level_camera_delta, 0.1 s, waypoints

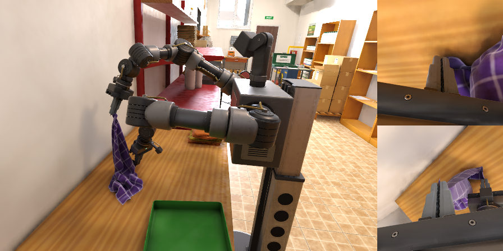R -329 322 975, -36 92 -17, 55 35 76, 2. L -229 579 975, -31 94 17, -54 -2 -84, 2. Base. Camera 1414, 2 36 93, 100 -4 0

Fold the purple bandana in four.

R516492540498510494498 L508484481500509499503 B500500500
